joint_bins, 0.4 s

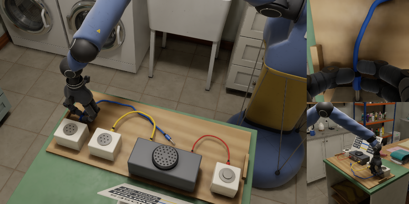R joints -37 131 -8 83 -37 36 25, 696 -827 894, 4 0 -100, 3 100 1, 5, tips 0 -16 158, 15 7 161, -15 15 160. Torso joints 602. Base. Camera 1268 -310 1858, -60 -23 -77, -36 93 1

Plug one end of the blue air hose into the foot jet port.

126 128 131 126 129 127 129 0 128 128 128 128 128 128 128 128 128 128 128 128 128
